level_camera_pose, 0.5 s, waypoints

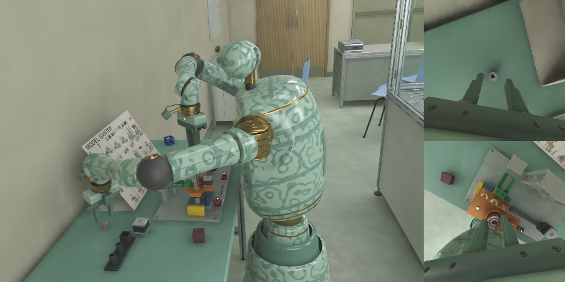R -98 468 1125, 0 100 0, -59 0 80, 25. L -421 660 1026, -15 98 14, 66 -1 75, 41. Base. Camera 704, -3 37 93, 100 8 0
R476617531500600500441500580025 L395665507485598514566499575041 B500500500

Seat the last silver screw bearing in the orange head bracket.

R475619531500600499441501580016
